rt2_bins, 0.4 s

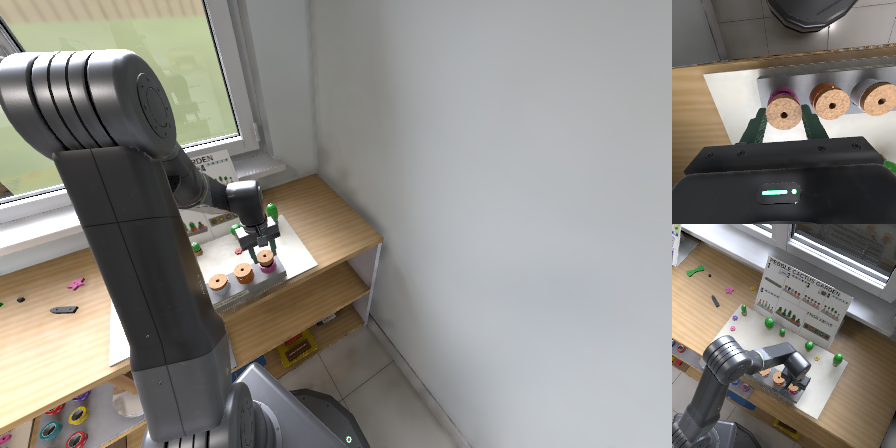R 348 -342 102, 0 0 -100, 38 93 0, 49. Base. Camera -121 -69 701, 43 -59 -69, -81 -59 0

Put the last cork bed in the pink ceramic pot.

0 128 128 121 128 128 128 164 128 128 128
